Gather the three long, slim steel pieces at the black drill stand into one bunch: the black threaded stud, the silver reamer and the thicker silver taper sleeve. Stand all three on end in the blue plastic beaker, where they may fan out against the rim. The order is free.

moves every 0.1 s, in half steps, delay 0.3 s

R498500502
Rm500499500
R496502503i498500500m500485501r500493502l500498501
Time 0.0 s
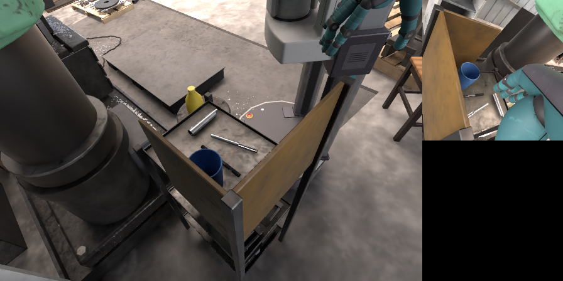C553 R561562341500600500400500500093t515490622i521603619m504605623r487605619l472601598e585524368

R496502503i496500500m500461494r500464501l501481507
Ri495500500m501442477r501442485l504457503
Rm502448466r503438464l509439482
Rm502469470r504460461l509451468
Ri499500500r503483471l507473470
Rm501497493
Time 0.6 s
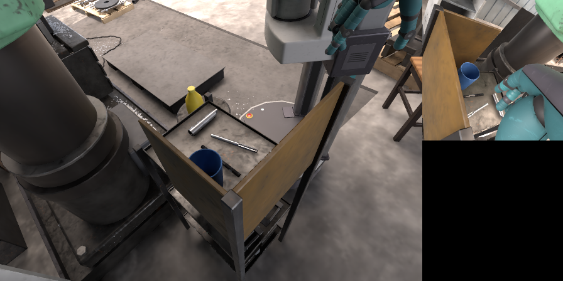C553 R561562341500600500400500500071t515490622i517603619m505548605r488549608l475560603e585524368

hold
R489508506t500504500i500497501r500500497l501500497
R476516512t500508500i500494502l501500498
R456530519500502500500t500510500i499491503
R439542524500506500500t500511500i499490503
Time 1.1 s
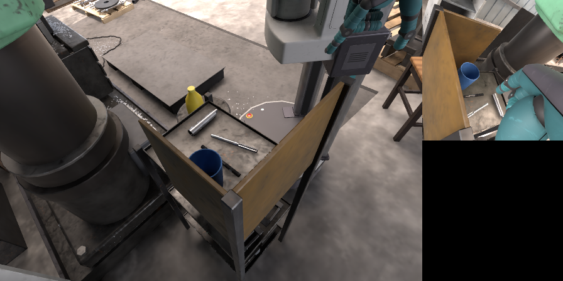C553 R560563342500600500400500500064t515491622i516603619m506537587r491532579l481533572e585524368

R428552530500510500500t500511500i500489502
R423560537500514500500t500511500i500489502
R419564539500518500500t500510500i500489501
R417562538500522500500t500507500i500491501
R417562538500526500500t500506500i500494500
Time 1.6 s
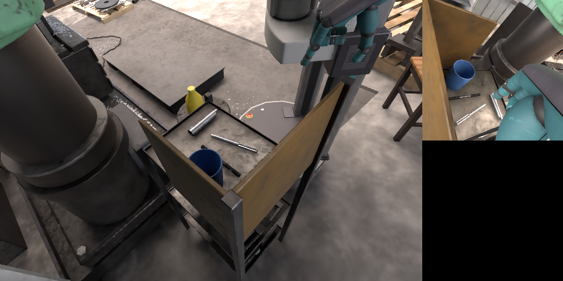C553 R546573347500600500400500505043t515505622i515589622m506537587r491532578l481532571e571535374

R417562538500526502500t500504500
R417564538500526502500t500497500i500497500r500499499
R417564538500526500500t501511498i502482498m500498496r500499496l501499497
R419564537500526500500t500498500i499500500m499500500r500499500l501500500
R419564539500524502500t500502500i499504500m500500501r500500501
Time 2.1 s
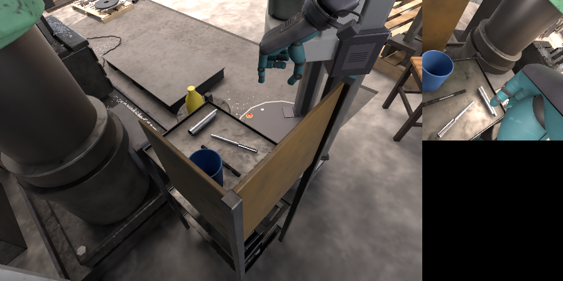C553 R524591357500600500404500527027t515516622i515578623m507537587r491532578l481532571e552550378

R421566537500524502500m500501502
R421568535500526500500
R422568535500524500500
R424570534500522502500
R426572534500520502500
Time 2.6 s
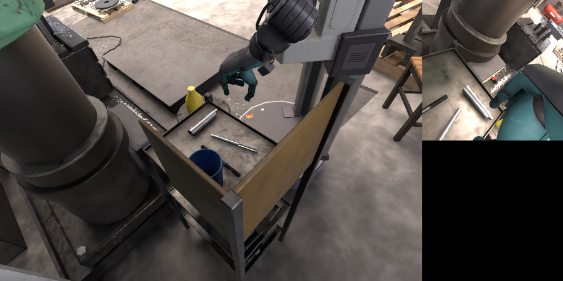C553 R503609367500600500413500549025t515517622i515577623m506536587r492531578l482532570e532565381

R426576534500516500500
R429578536498512500500
R431578535
R438576530500502502500
R447572523
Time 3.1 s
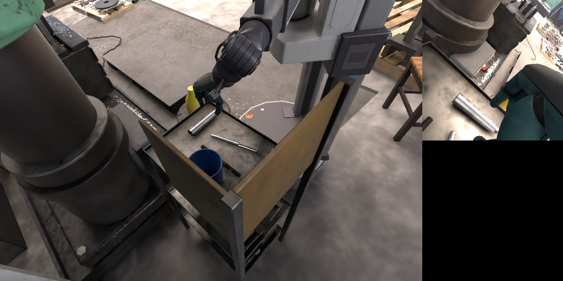C553 R482629376501600500424501565025t515517622i515578623m506537587r492531578l482532571e514582385

R462560516
R481546509
R493528505
R496512503
R498504502
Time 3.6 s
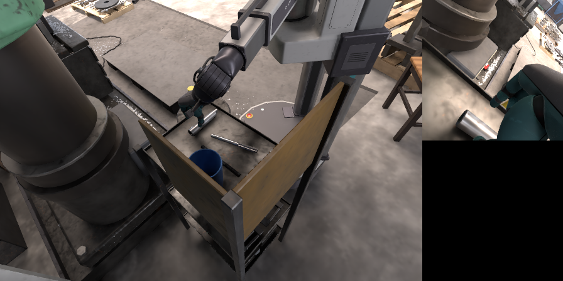C553 R469648383500600500425500566025t515517622i515578623m506537587r492531578l482532571e504597389

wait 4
R498502502
hold
hold
R498504502
R498508502
R500512502
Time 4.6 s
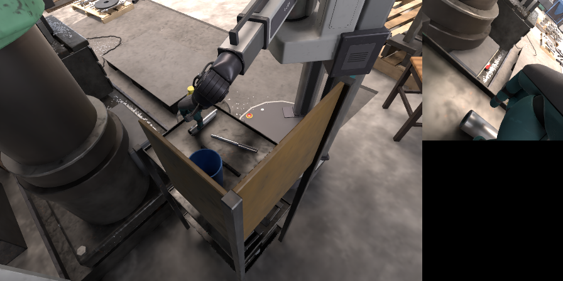C553 R468649383500600500425500566025t515517622i515578623m506537587r492531578l482532571e504598389

R500512500500502500500
R500512500
R500512500
R500512502
R500512502
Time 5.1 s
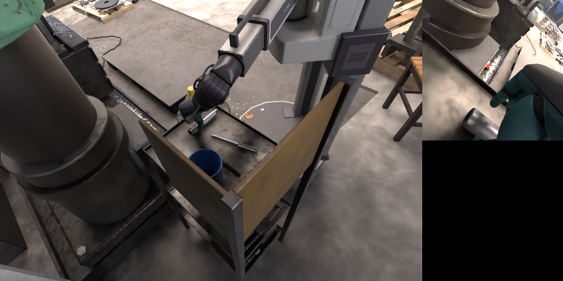C553 R469652383500600500426500567025t515517622i515578623m506537587r492531578l482532571e504600389

R500514502500502498500
R498514500
R498512500
R498512502
R498512502
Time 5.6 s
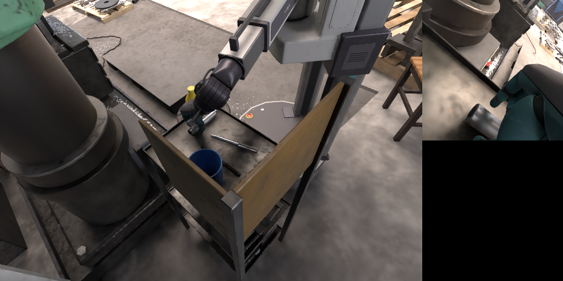C553 R469655383500600500426500568025t515517622i515578623m506537587r492531578l482532571e504602388

R498512502
R498514502
R498514500
R498512500
R498502502
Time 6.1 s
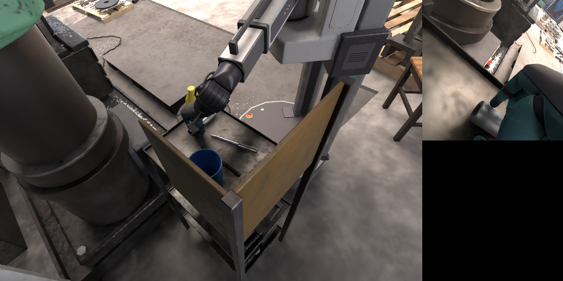C553 R469658383500600500426500568025t515517622i515578623m506537587r492531578l482532571e504605388

hold
hold
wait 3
R500498502
R500494502t500502500
R498494500t500505500i500497500
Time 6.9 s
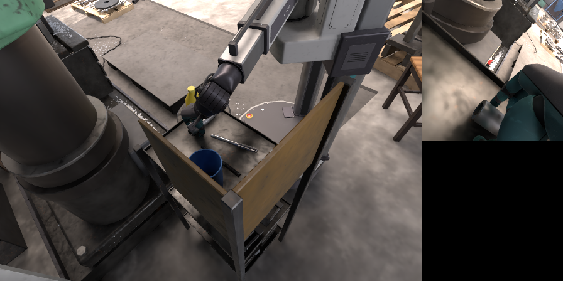C553 R469658383500600500426500568025t515517622i515578623m506537587r492531578l482532571e504605388

Rt500505500
Rt500504500i500497500
Rt500504500i500495500
Ri500493500
Rt500504500i500493500
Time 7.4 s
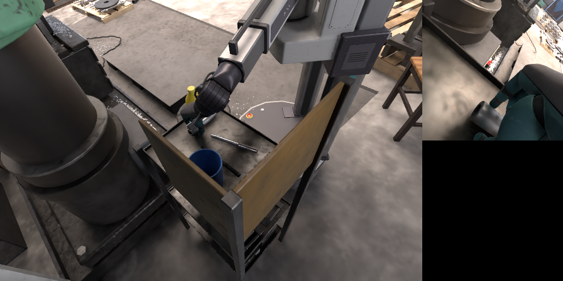C553 R469657383500600500426500568019t515522622i515575623m506537587r492531578l482532571e504604388

Rt500504500i501493499
Rt500504500i500499500
Rt500501500i500498500
Rt500507498i501491499m500499498r500500498l501500499
Rt501513496i502484497m500498496r500499496l501499496
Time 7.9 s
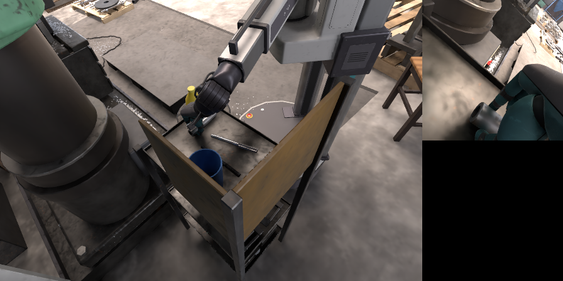C553 R469657383500600500426500568012t515526622i515569623m506537587r492531578l482532571e504604388

Rt501516495i502481496m500498496l502499496
Rt501517494i502483496m500498496r500499496l502499496
Rt502518494i503482496m500498496r500499496l502500496
Rm500498496r500499496l501499496
Rm500499496r500499496l501499496
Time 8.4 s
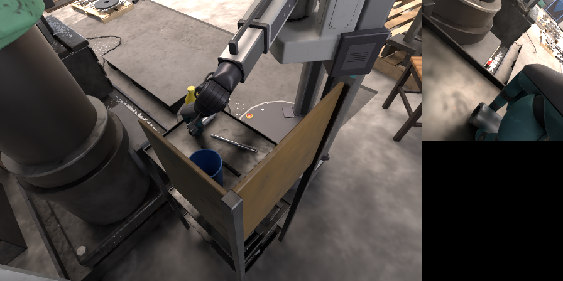C553 R469657383500600500426500568009t515526622i515566623m506534583r492530575l483531566e504604388

R498500502m500499496r500499496l501500496
R501492504m500499496r500499496l501500497
R503480506m500499496r500499496l501500497
R506466509m501499496r500499496l500500498
R510454513
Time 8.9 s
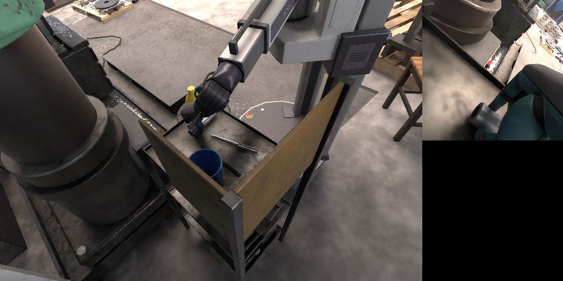C553 R469657383500600500426500568008t516526622i516566623m506532577r492529569l484530560e504603389

R513442516m500500497r500500497l500501499
R513432516
R511430517
R509432517500500500500m500501498r500501498
R510432513
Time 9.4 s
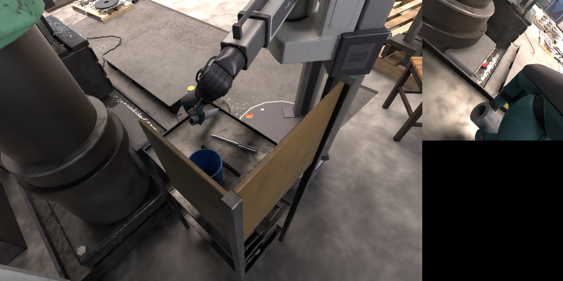C553 R472642386500600500426500567008t516526622i516566623m507532572r492528565l483531557e507592392

R511432502
R510430484500496500500
R509428466500490500500
R510430448502482500500
R510434438502474500500
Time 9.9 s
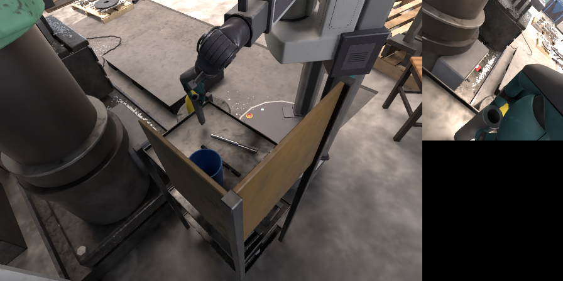C553 R475623386500600499425500567008t516526622i516566623m507533570r492529564l483531557e510575393

R509442432500468500500
R507450432498466500500
R507456430498464500500
R509458428498464500500
R508460424498464498500
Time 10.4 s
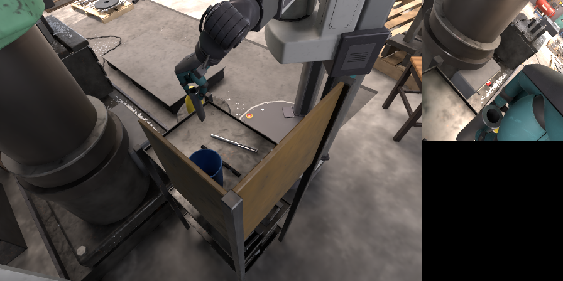C553 R478604367500600500410500543008t516526622i516566623m507533570r492529564l483531557e514561382

R508462422498464498500
R508466424498464500500
R510472423498466500500
R511476419498470500500
R509478420498474500500
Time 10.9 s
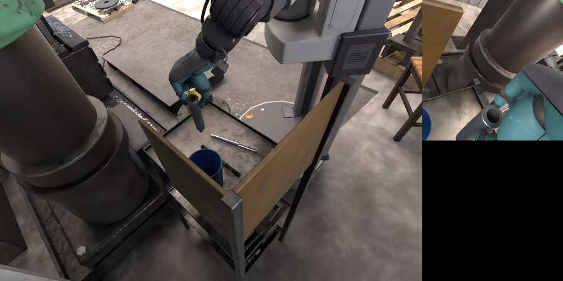C553 R481593346500600500401500510008t516526622i516566623m507533570r492529564l483531557e517551371

R507484428498484500500
R505492441498492500500
R504498459
R502500475
R500500490
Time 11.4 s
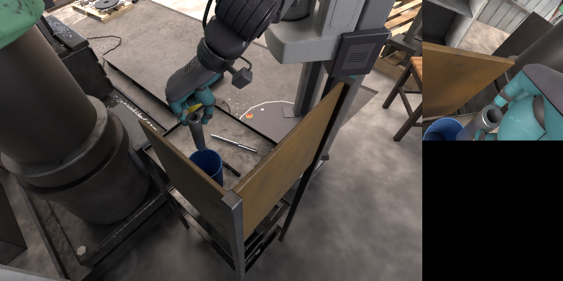C553 R483589327500600500400500494008t516526622i516566623m507533570r492529564l483531557e519546356

Rt503518494i502483496r499500498
hold
hold
hold
hold
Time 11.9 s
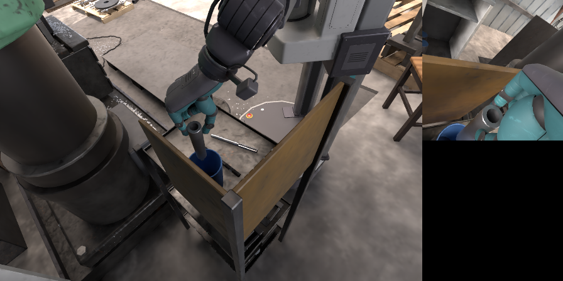C553 R484589324500600500400500494008t517526622i516566623m507533570r492529564l483531557e519546352

R496500503
hold
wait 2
R499512504496500499500
R499524506493500497500
R498540511491500497500
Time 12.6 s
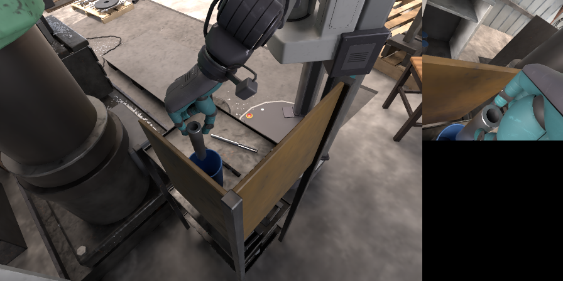C553 R484589324500600500400500494008t517526622i516566623m507533570r492529564l483531557e519546353

R498554512489500498500
R498564514488500498500
R496570515489500498500
R496570511492500499500
R497570505494500499500
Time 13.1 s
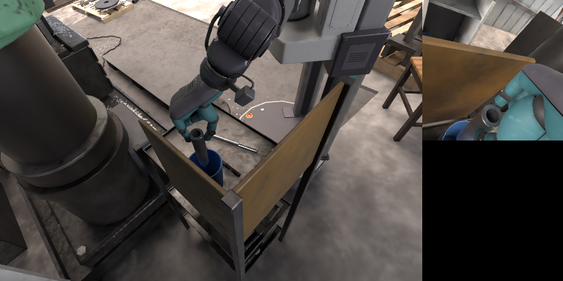C553 R484599325502600492400501494008t517526622i516566623m507533570r492529564l483531557e518557359

R496570503
R496568503t500518494
R498558502
R500548502
R500534502
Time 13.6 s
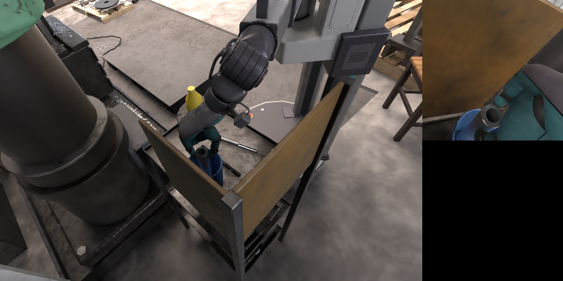C553 R483621326503599487400502494008t517526622i516566623m507533570r492529564l483531557e518574362

R498522502
R498508502
R498504502t502514496i502487497r500500499
Rt500505499i500496499
R498500502t500499500i500501500r499500500l499500500
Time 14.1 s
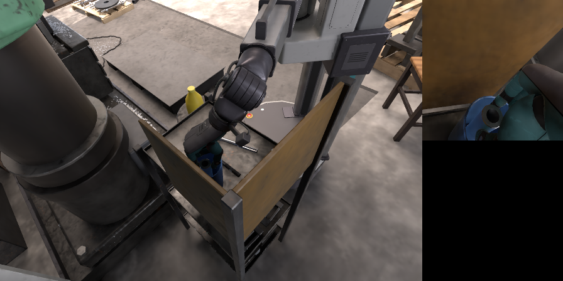C553 R484629326503599487400502494008t515526622i516566623m507533570r492529564l483531557e518581362

Rr499500500l499500500
Rt500499500r500500499l501500500
Rt500499500i500501500r501500500l501500500
Rt500497500i500502500
Rt500494499i500508500m500500504r500500503l500500502
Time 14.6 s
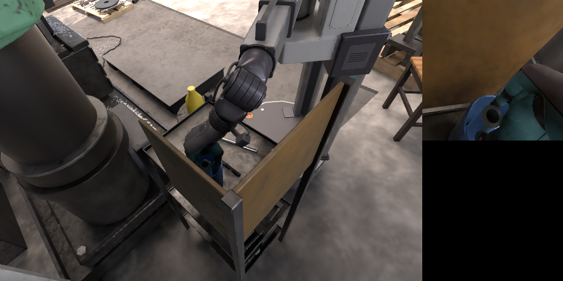C553 R484629326503599487400502494011t515525622i515568623m507533570r491529564l482531556e518581362

Rt500495500i500507500m500501506l500500508
Rt500498500i500505500m500502511r499501509l500501510
Ri500501500m500501506l500500506
Rm499500507l500500506
Rm499501506r500501503l500501506
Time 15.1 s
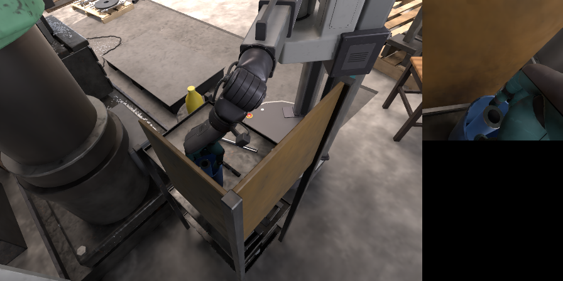C553 R484629326503599487400502494020t515519622i515576623m507534576r492529569l482531562e518581362

Rr500501503l500501504
Rr500501503
R498498502m500501502r500501502l500501502
R498484502m500502502
R497468505
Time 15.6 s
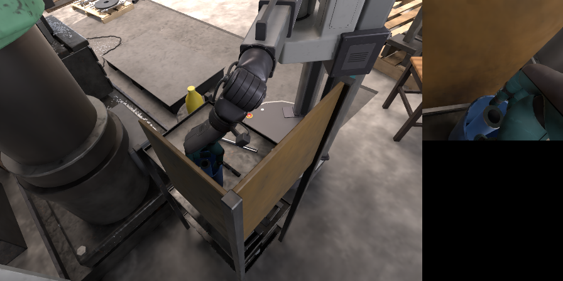C553 R484629326503599487400502494020t515520622i516575623m506535585r492531577l482532569e518581362

R497450505m500501501
R499440506502500500500
R500446512511500502500
R501460520519500503500
R500474524517500503500
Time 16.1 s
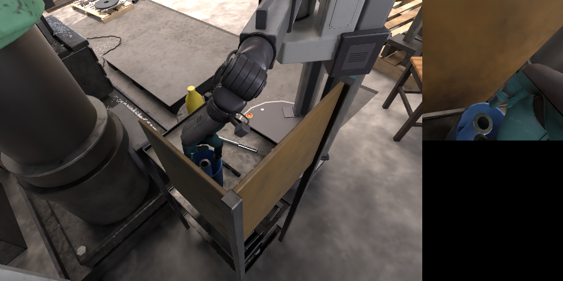C553 R484617327502599488400502494021t515520622i516575623m506536587r492531578l481532570e518571363

R498484525512500502500
R499492516
hold
hold
hold
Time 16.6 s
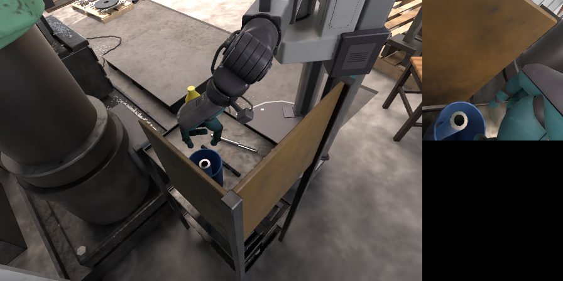C553 R484611333500600500400500494021t515520622i516575623m506536587r492531578l482532570e519565362

Rt500499500i500501500
Rt499493501i499508500
Rt500483501i500518498
Rt500475500i500524496
Ri501520496
Rt500485499i500512497
hold
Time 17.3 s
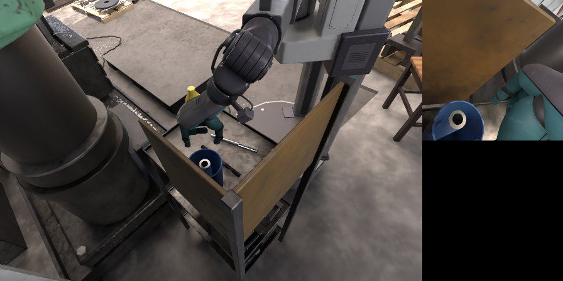C553 R484611333500600500400500494044t515505623i515592622m506536587r492531578l482532570e519565362

hold
hold
R498512514t500503500i500497501
R498524529500496500500t500507500i500494502
R500534540498486500500t500510500i500491503
R501540546498478498500t500510500i500490503
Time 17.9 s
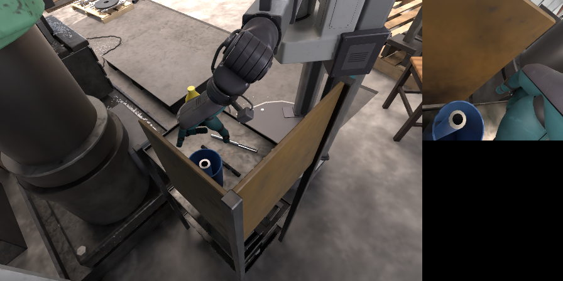C553 R484611333500600500400500494065t515490622i515603619m506536587r492531578l482532570e520566363

R503540546496472499500t500509498i499490497
R500536540496468499500t500510492i499489491
R500536538495466497500t500510487i500489485
R500536538495466497500t501509487i502490486
R500536538495466497500t501509491i502490492
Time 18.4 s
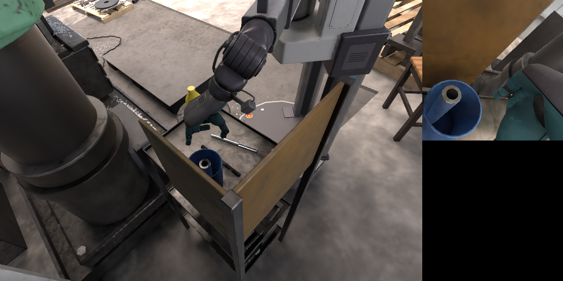C553 R485621343501600498403500476044t515504621i515589621m506536587r492531578l482532570e519574380

R498536537497466496500i501496496
R498534537497466496500t500505497i500497499
R500532536495466495500t500504498i500498500
R500534536497466494500t501504498
R497536535497466496500t500502500i500497500m500500499r500500499l501500500
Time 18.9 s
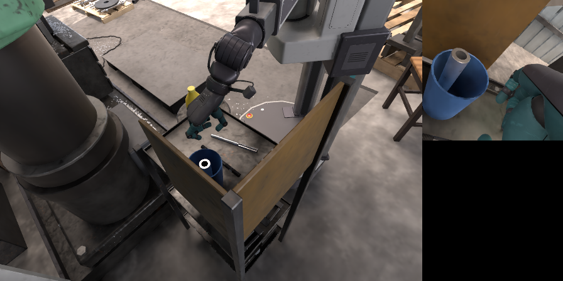C553 R485630353505600496416502446023t516518607i517576605m506536587r492531578l482532570e515582398

R497536533497466496500t501505499i501494498m500499497r500499497l501500498
R497536535497468494500t500501500i500499500m500500501r500500499l501500500
R498542541497468494500t500500499i500501500m500500501l500500501
R499550547499468496500r500500501
R500558549499478496500
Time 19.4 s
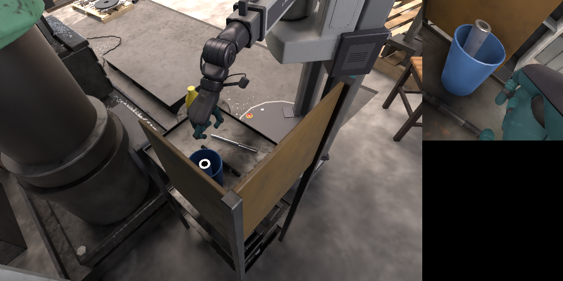C553 R486639362510599495438502421015t517523605i517571605m506536585r492531577l482532569e508590411

R501560544500490498500
R501550530
R501536516
R499520506
hold
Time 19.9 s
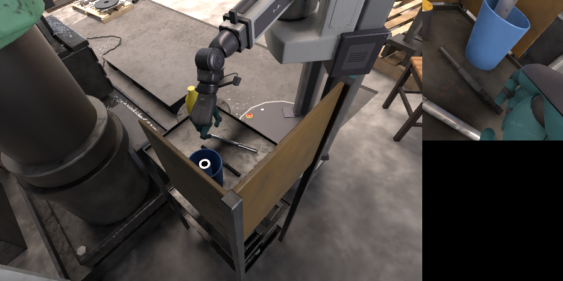C553 R487654374513599496455503411017t516522604i517573605m506536587r492531578l482532570e505601421

hold
R500502502
hold
hold
hold
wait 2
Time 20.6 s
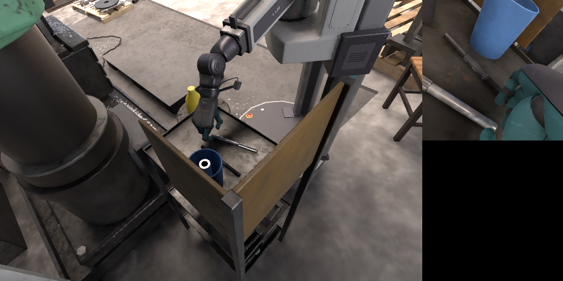C553 R487657375513599497455503411017t516522604i517573605m506536587r492531578l482532570e505603422

R500514500498500500500
R500524500496500501500
R498526502496500501500
R498522502496500501500
R500518502
R500514502t501501500i500498500
R498508500i500499500
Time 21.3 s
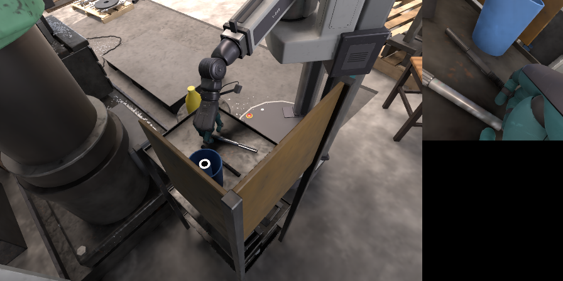C553 R487662374513599494455500411017t516522604i517573605m506536587r492531578l482532570e505608423

R498506502t500503499i500497499m500500499r500500498l501500499
R498508502t500506498i501494498m500498496r500499496l501500497
Rt500508498i501492498l502499496
R500508502m500498496r500499496l502499496
Rt501505499i501495499m500498496r500499496l502500496
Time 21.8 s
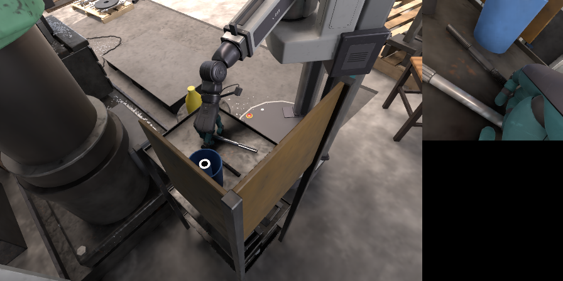C553 R487663374513599494455500411013t517525603i517570604m506536585r492531577l482532569e505609423

Rt501504499i501496499m500499496r500499496l501499496
Rt501504500m500499496r500499496l501499496
Rt500505500i500496500m500499496r500499496l501499496
Rm500499496r500499496
Rm501499496r500499496l500500498
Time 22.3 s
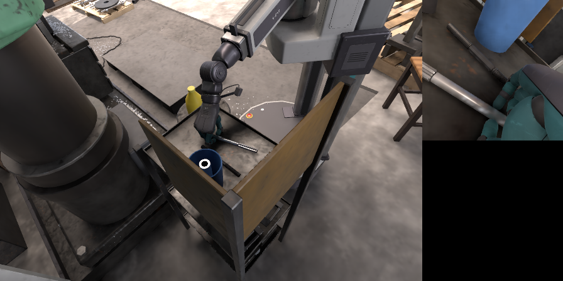C553 R487664374513599494455500411000t518533602i519562602m506533579r492529572l483530562e505609423

Rt500502500i500498500m501499496r500499496l500500498
Rt501500500i500499500m500500497l500501499
Rm500501499r500501498
Rl500501501
hold
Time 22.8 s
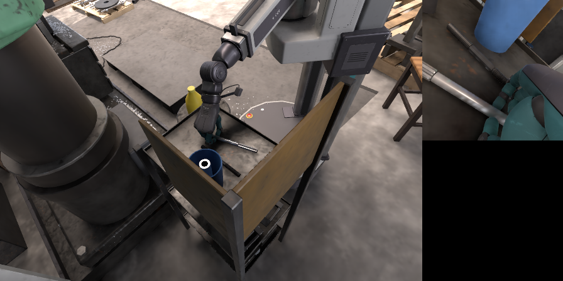C553 R487664374513599494455500411000t518534603i518562604m507531572r492528567l483530558e505609423

Rt500502499i501497499m500500499r499500497
Rt500503499l501500500
Rt499501500i500499500
Ri500498499
Rt499500500i500498499
Rt500501499r500501498
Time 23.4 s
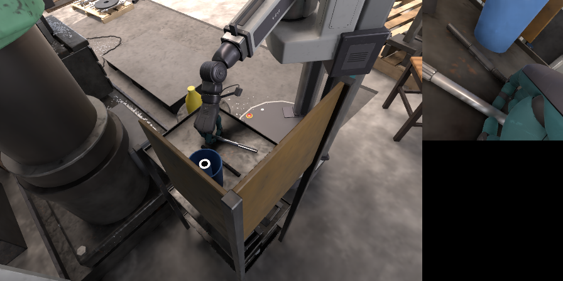C553 R487664374513599494455500411000t518535603i519562603m507532572r492529565l483531558e505609423

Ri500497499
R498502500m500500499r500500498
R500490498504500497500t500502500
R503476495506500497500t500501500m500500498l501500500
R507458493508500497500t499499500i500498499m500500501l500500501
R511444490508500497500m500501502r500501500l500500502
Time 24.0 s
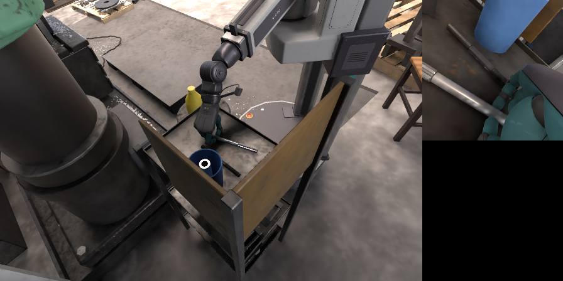C553 R487662374514599496455502411000t518535603i518562604m507532571r492529565l483531557e505608422

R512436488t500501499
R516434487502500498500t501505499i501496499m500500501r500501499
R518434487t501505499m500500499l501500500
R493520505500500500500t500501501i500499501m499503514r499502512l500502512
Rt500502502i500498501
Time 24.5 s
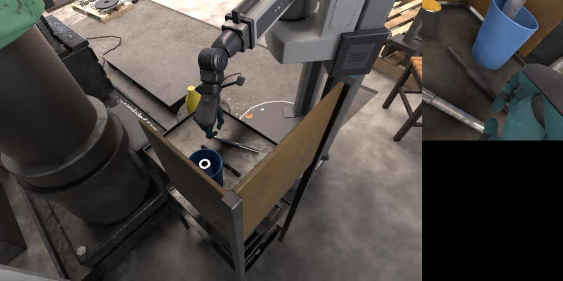C553 R491645371516599500455507411000t518536603i519559603m507533572r492530565l483531558e507595418

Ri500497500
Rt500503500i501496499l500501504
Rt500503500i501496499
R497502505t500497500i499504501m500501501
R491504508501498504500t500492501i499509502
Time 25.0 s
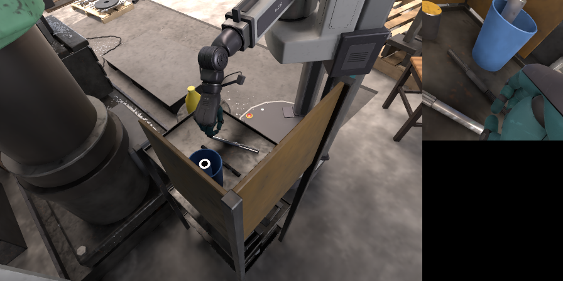C553 R490649371515599500455507411000t518539604i520555603m506536586r491532578l482532570e507596418

R485508510502498510500t500489500i498512502
R487520508504496515500t499490499i498512502
R491530506507494517500t498489500i498511501
R494534503504496512500t499492501
R497528505501498506500t500495501
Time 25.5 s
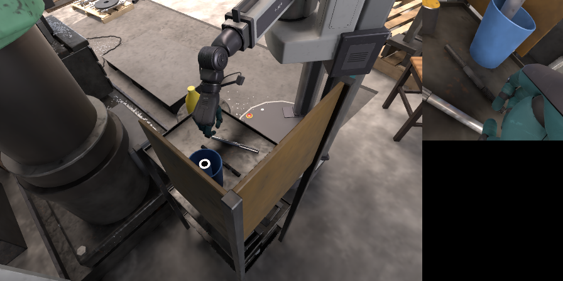C553 R488652373507600503456505410008t517529604i518567605m506537587r491532578l482532570e507598418

R499516504501500504500
hold
hold
hold
R498504500
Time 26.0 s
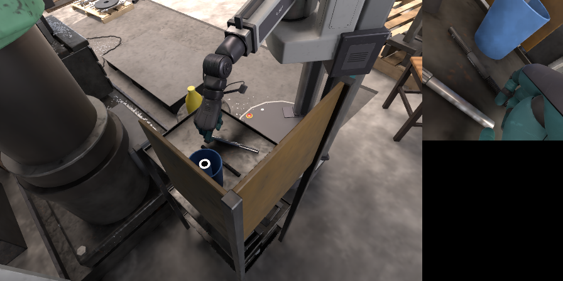C553 R487657373502600504457505410017t517523605i517573605m506537587r491532578l482532570e509602418

R498510500498500500500
R500514500
R500512502498500500500
R500512502496500503500
R498514502
R498514502496500501500
